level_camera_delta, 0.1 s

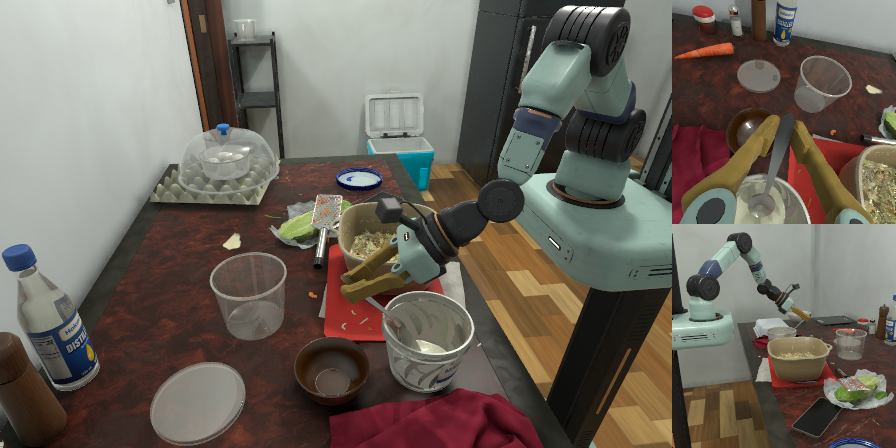R 21 375 455, -78 62 5, 8 2 100, 12. Camera 1281, -1 51 86, 100 1 0

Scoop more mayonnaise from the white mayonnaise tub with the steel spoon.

R500500500500500500488
